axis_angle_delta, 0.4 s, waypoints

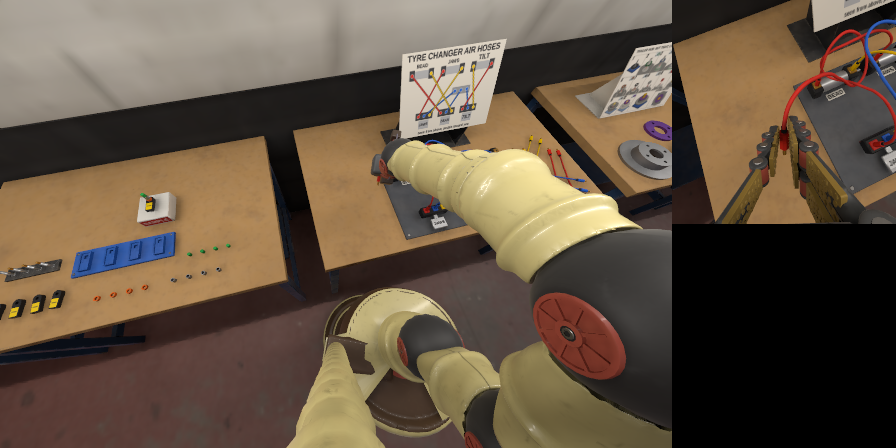R 534 140 235, 51 5 -86, 5 -100 -3, 12. Base. Camera 34 205 861, 41 7 -91, 18 -98 0

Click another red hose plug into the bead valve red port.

position: -2.7 -7.6 6.0; rotation: -0.17 -0.86 0.49 24.9; gripper: 0.0
base: 0.0 0.0 0.0
